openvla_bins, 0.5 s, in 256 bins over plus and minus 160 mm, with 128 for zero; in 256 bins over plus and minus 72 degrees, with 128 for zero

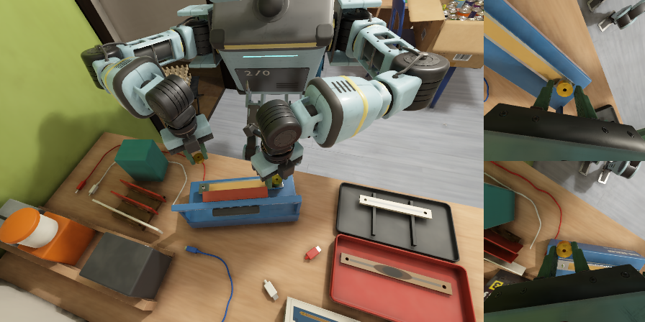R -121 -11 623, 11 56 82, 91 -40 14, 27. L 91 48 592, 11 56 82, 86 -47 19, 40. Camera 624, -11 -55 -82

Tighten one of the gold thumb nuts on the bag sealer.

128 128 128 128 128 128 40 128 128 128 128 128 128 40
